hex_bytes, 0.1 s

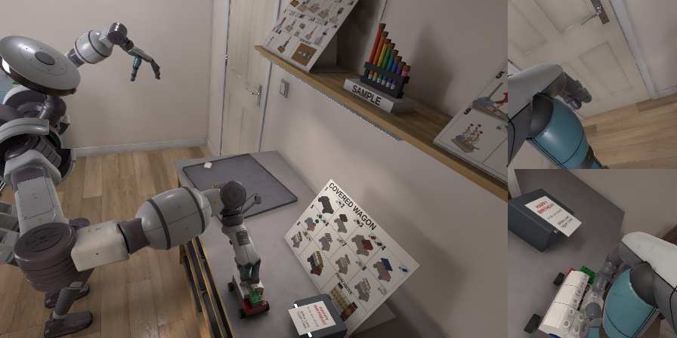R 58 758 603, 2 100 -1, 40 -2 -91, 7, tips 24 39 133, 26 78 135, 9 54 83. L -548 537 1705, 0 100 0, -78 0 -62, 119, tips 21 14 152, 30 -130 154, 6 -130 154. Camera 866, 6 53 84, 99 -11 0

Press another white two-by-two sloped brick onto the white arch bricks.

8088008077FF7FF80EF6A800800800800800800800800800800800800800800800000800800800800800800800800800
